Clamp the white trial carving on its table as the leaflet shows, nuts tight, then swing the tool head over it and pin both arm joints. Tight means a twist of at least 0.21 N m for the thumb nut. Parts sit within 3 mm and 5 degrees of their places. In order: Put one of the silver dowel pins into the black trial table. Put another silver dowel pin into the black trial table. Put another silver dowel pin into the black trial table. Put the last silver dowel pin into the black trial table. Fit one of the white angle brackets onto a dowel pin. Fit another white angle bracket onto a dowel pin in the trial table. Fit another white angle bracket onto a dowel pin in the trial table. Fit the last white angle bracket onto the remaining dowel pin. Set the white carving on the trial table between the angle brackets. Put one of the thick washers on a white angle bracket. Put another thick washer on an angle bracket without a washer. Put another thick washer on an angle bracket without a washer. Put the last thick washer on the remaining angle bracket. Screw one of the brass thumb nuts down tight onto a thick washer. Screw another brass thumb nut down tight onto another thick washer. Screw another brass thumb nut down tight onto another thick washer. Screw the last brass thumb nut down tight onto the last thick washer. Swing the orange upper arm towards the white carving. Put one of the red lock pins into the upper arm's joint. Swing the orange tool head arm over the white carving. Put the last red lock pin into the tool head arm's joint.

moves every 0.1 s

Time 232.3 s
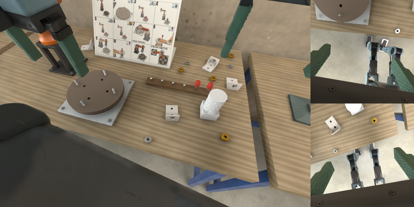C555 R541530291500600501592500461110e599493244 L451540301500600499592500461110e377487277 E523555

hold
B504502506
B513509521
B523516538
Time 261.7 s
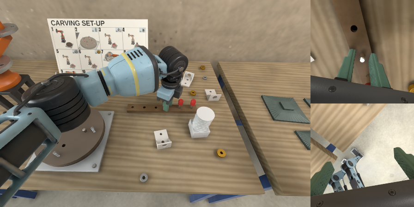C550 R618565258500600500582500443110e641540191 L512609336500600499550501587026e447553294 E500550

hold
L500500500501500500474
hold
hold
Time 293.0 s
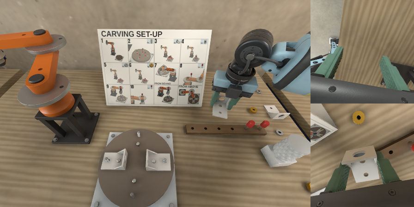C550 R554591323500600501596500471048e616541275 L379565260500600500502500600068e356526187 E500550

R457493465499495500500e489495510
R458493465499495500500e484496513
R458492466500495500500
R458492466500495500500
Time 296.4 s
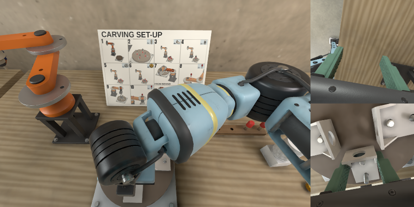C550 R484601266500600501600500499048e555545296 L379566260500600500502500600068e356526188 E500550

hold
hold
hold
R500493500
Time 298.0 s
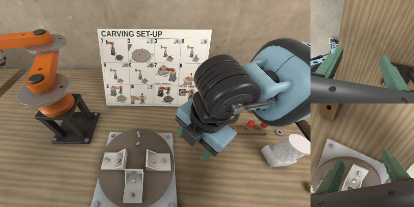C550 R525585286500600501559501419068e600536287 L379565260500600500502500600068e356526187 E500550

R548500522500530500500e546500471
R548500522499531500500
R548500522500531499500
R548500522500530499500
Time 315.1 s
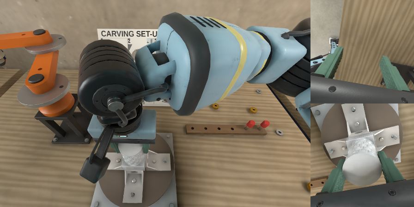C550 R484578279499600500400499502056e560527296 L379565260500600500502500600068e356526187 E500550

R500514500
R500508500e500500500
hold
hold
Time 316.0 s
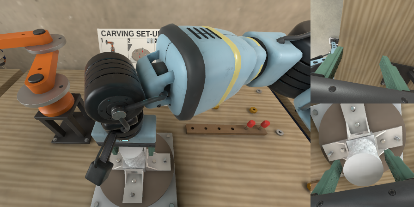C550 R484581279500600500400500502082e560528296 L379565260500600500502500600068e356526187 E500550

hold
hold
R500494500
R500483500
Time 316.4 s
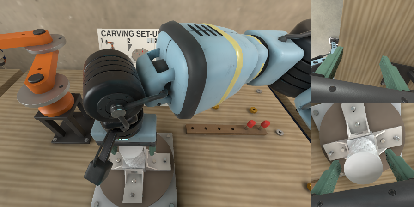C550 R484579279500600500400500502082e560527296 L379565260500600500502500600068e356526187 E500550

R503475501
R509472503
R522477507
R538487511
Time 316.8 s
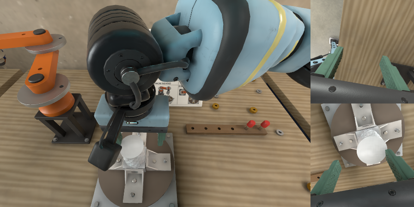C550 R491569281500600501400500502082e565522295 L379565260500600500502500600068e356526187 E500550

R548496514
R551500515
R551503515
R551505515
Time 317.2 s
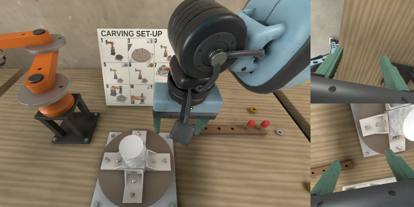C550 R514569288499600500400499502082e588524291 L379565260500600500502500600068e356526187 E500550

R551506515
R551505515
R551505515500500499500e545505473
R551506515
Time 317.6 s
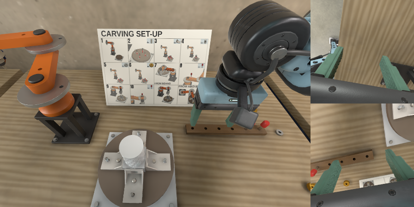C550 R536571295499600500400499502082e609529281 L379565260500600500502500600068e356526187 E500550

R551506515
R551506515
R551505515
R550505515
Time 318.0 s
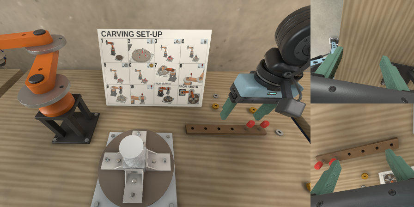C550 R559574301500600500400500502082e625533267 L379565260500600500502500600068e356526187 E500550

R550506514
R551506514
R552507514e518502471
R551508513
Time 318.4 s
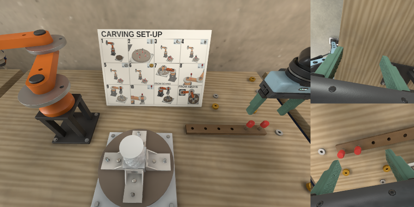C550 R582577308499600500400499502082e634535254 L379566260500600500502500600068e356526187 E500550

R551510511
R551513509
R549517505
R546523500
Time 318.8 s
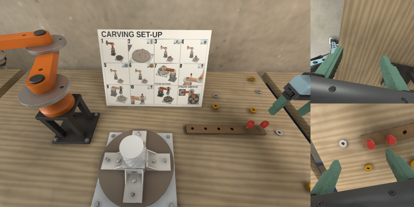C550 R604584311500600500400500502082e639537244 L379566260500600500502500600068e356526187 E500550

R540531497
R530540497
R519543497
R510540498
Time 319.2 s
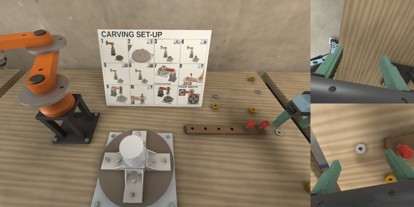C550 R615601309500600500400500502082e641541237 L379566260500600500502500600068e356526187 E500550

R504528499
R500511500
hold
hold
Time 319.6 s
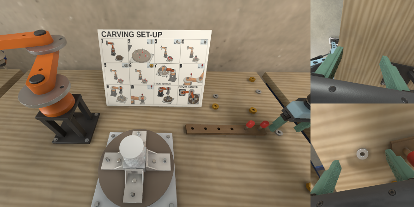C550 R616606309500600500400500502082e641542237 L379566260500600500502500600068e356526187 E500550

R500500500
R500504500500499499460
R500512500500498499460
R499516500501498500461
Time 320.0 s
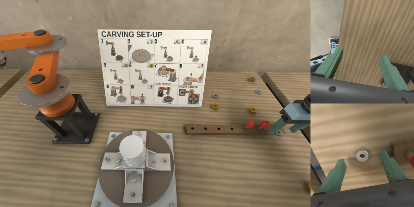C550 R616610309501600500400501500056e641543237 L379566260500600500502500600068e356526187 E500550

R500516500
R500511500
R500506500
hold
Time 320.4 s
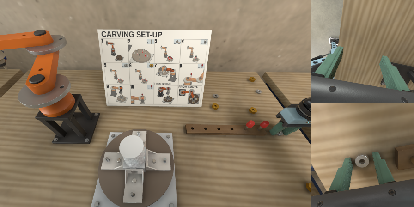C550 R616613309500600501400500500038e641544237 L379566260500600500502500600068e356526188 E500550

hold
hold
hold
R500500500500500500462
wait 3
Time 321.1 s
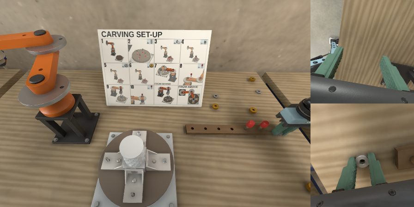C550 R616613309500600501400500500022e641544237 L379566260500600500502500600068e356526187 E500550

hold
hold
R499492499
R496478497
R486469491
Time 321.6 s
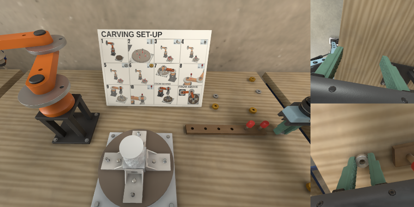C550 R615609309500600501400500500022e641543236 L379566260500600500502500600068e356526187 E500550

R474469482
R463476479
R456484481499500500500e499496506
R451490487e495497518
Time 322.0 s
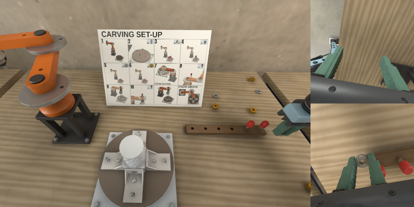C550 R600598301501600501400501500022e642540235 L379566260500600500502500600068e356526188 E500550

R449493492e491499527
R447495495e487501534
R447496498
R448496500
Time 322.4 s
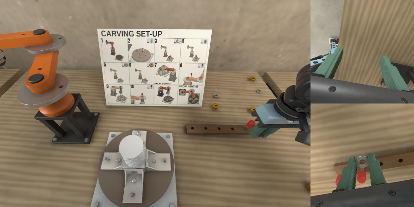C550 R577595298501600501400501500022e636540249 L379565260500600500502500600068e356526187 E500550

R448497500
R447497501
R447497502500501500500e469499542
R447497502
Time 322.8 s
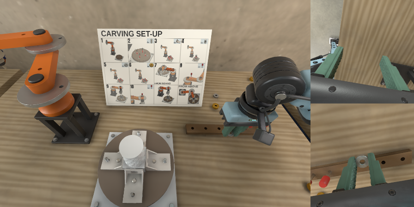C550 R554594298501600501400501500022e624541267 L379565260499600500502500600068e356526187 E500550

R448497501
R448497501
R448497501
R447497501e455497529
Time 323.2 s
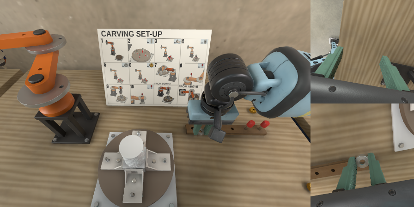C550 R531592299501600501400501501022e606542283 L379565260499600500502500600068e356526187 E500550

R447497501
R448497501
R448497502
R448498502501501501500
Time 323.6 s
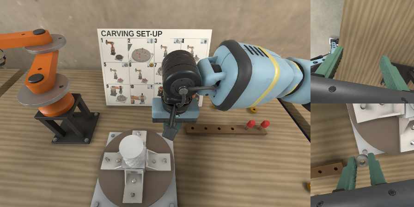C550 R507591299501600501400501501022e584541293 L379565260499600500502500600068e356526187 E500550

R448500501
R453502501
R461506501
R475507501
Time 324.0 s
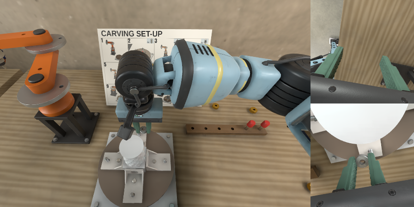C550 R487592300501600501400501502022e564541296 L379565260500600500502500600068e356526187 E500550

R490504500
hold
hold
hold
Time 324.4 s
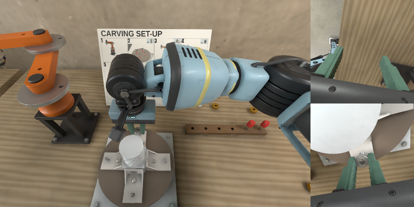C550 R484593300500600502400500502022e561542296 L379565260500600500502500600068e356526187 E500550

R500502500499500500500
R501505500
R501508500499500501500
R500509500
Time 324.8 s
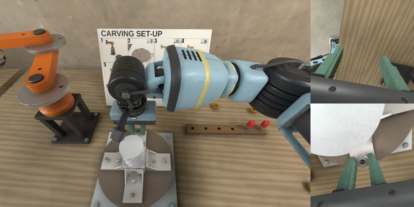C550 R484595300500600500400500502022e562543296 L379565260500600500502500600068e356526187 E500550

R500511500500500500500
R500512500
R500509500
hold
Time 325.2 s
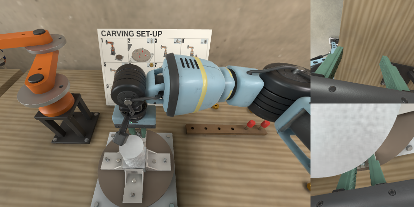C550 R484599300500600500400500502022e562546296 L379565260500600500502500600068e356526187 E500550

hold
R500501500500500500516
hold
hold
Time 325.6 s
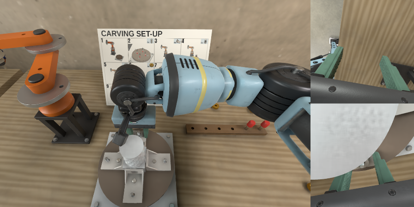C550 R484599300500600500400500502038e561546296 L379565260500600500502500600068e356526187 E500550

hold
R501495501
R500484501
R508476504500499500500e508483501
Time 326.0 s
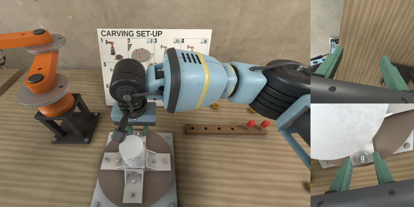C550 R485595300500600500400500501038e562544296 L379565260500600500502500600068e356526187 E500550

R523477510500496500500
R537483517500493500500
R545491521500491500500
R548498522500491500500
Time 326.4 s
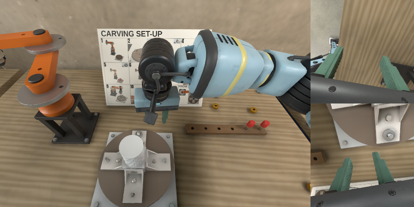C550 R501589308500600501400500490038e575539295 L379565260500600500502500600068e356526187 E500550

R549501522500491500500
R549502522499491500500
R550503522500491500500
R549504522500491499500
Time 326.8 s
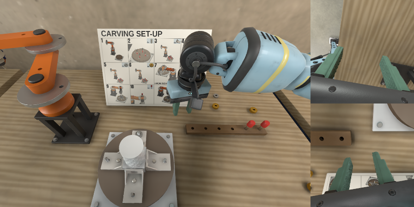C550 R523590317499600500403500477038e593540290 L379565260500600500502500600068e356526187 E500550

R549504522500491499500
R549503523500491500500
R548503523500491500500
R548504524500491500500e522497486
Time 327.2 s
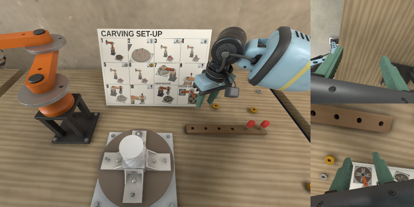C550 R545591328500600500407500463038e606541283 L379565260500600500502500600068e356526187 E500550

R547505526500492500500
R544506530501492499500
R541507533501493499500
R533510538500495500500
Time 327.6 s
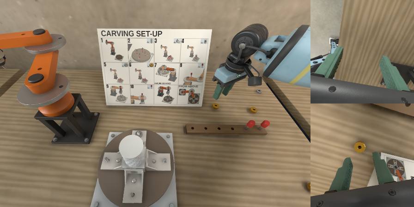C550 R564594341500600500411500454038e611541280 L379565260500600500502500600068e356526187 E500550

R521515544500497500500
R510522540
R504527527
R501523514
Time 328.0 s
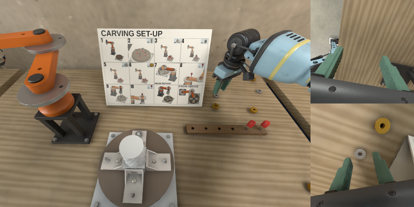C550 R569604356500600499412499452038e602544286 L379565260500600500502500600068e356526187 E500550

R500511505
hold
hold
R500508501501499500500
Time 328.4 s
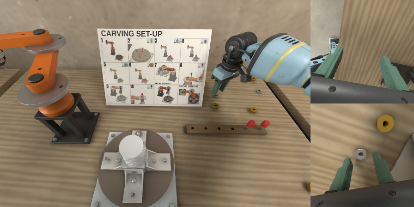C550 R568605357500600500412500452038e600546286 L379565260500600500502500600068e356526187 E500550

R501516502501498500500
R501518501500498500500
R501514501
R500508500
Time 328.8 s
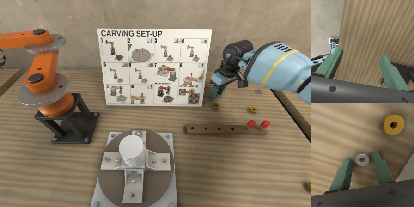C550 R569612357500600500414500450038e599549286 L379565260500600500502500600068e356526187 E500550

hold
hold
R500500500
R500500500501500500462
hold
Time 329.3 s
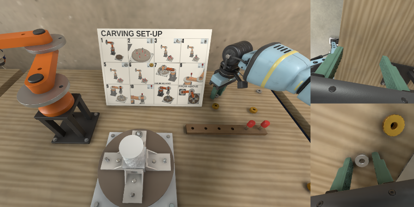C550 R569612357500600501414501450029e600549286 L379565260500600500502500600068e356526187 E500550

hold
hold
R500498500
R500486497
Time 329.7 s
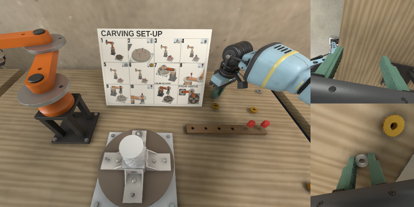C550 R569612357500600501414501450022e600549286 L379565260500600500502500600068e356526187 E500550

R499472492
R497468479
R493472467499499500500
R483478464499496500500e519488488
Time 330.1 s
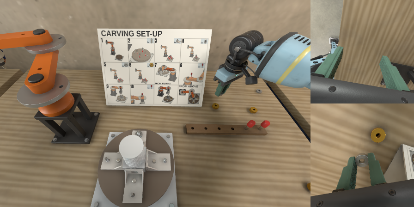C550 R567600348500600502414501449022e608544282 L379565260500600500502500600068e356526187 E500550

R472482468499492500500
R461487478499488500500
R453489488499485500500
R450491496499483500500
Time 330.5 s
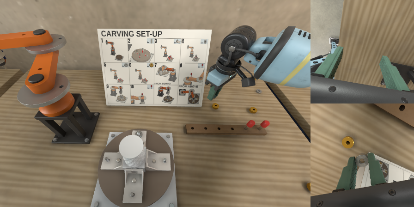C550 R551593338500600501424501435022e606541283 L379565260500600500502500600068e356526187 E500550

R450493500500483500500
R451496502500484501500
R453500502500484501500
R462508501501487500500
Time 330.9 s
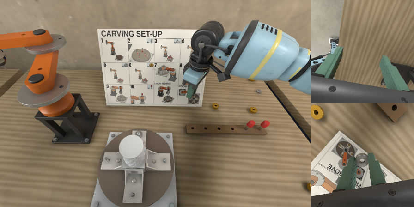C550 R530592339500600501443500418022e591541291 L379565260500600500502500600068e356526187 E500550

R474513501501491500500
R487510500
hold
R500500500500500500500
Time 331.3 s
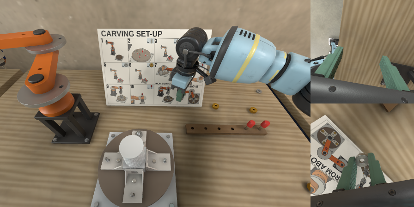C550 R523596339500600501449501414022e585543293 L379565260500600500502500600068e356526187 E500550

hold
B499500500
B492502500
R501500500 B480507500
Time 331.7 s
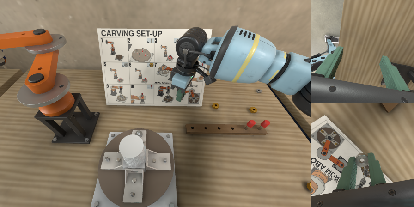C550 R523596339500600501449501414022e585542292 L379565259500600500502500600068e356526187 E500550

B466511500
B454515500
B447517500
B445517500
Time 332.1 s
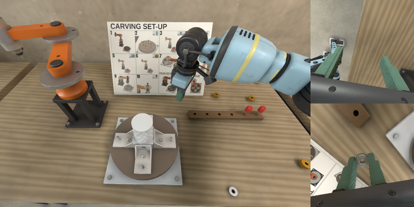C550 R523596339500600501449501414022e585543293 L379565260500600500502500600068e356526188 E500550

B449516500
B456514500
B466511500
B480507501
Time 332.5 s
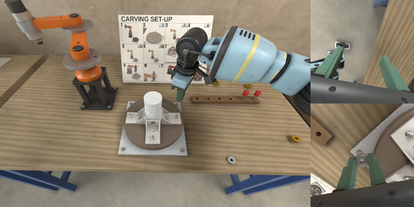C550 R523595339500600502449501414022e586543293 L379565260500600500502500600068e356526188 E500550

B493502500
hold
hold
hold
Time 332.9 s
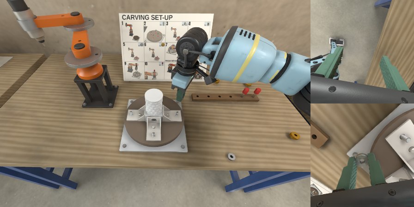C550 R523596339500600501449501414022e585542292 L379565260500600500502500600068e356526187 E500550

hold
hold
hold
R488491502
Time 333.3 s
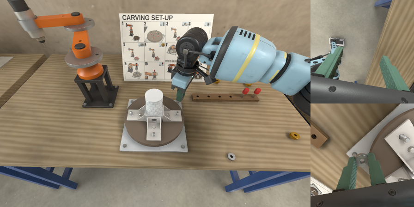C550 R523596339500600501449501414022e585543293 L379565260500600500502500600068e356526187 E500550

R473482504
R459484505
R450492506
R446497506500499500500
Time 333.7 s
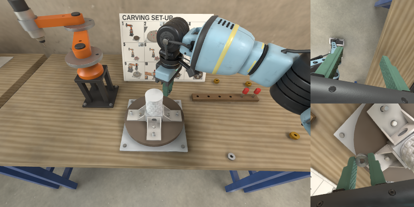C550 R507590341500600501449501414022e570539296 L379565260500600500502500600068e356526188 E500550

R447499503501497500500
R450500493501492500500
R455500484500487500500
R467500477500483500500
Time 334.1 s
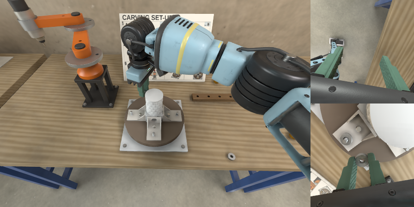C550 R485590338501600501460501408022e549539296 L379565260500600500502500600068e356526187 E500550

R479500472500482501500
R486501470500481501500
R490502471499482500500
R492507474499485500500
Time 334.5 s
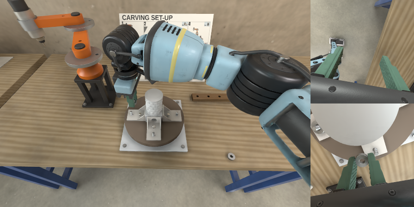C550 R477590326500600501487501401022e548539296 L379565260500600500502500600068e356526187 E500550

R494510480499488500500
R497508489500493500500
hold
R500500500
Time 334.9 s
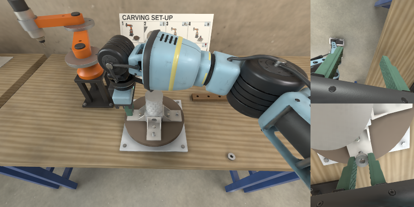C550 R476593320500600501498501400022e549541296 L379565260500600500502500600068e356526187 E500550

hold
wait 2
R500501501
R500503502499500500500
R500506502
